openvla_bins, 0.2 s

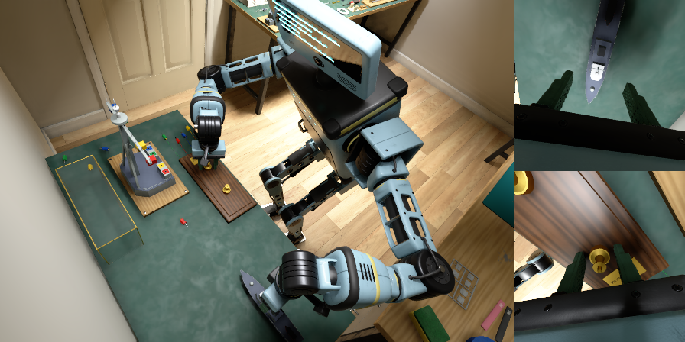R -182 -18 1045, -16 58 80, -97 4 -23, 42. L 49 321 715, -17 58 80, -74 46 -49, 74. Base. Camera 889, 17 -58 -80

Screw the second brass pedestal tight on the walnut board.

128 128 128 141 84 68 97 128 128 128 128 128 128 171 128 128 128
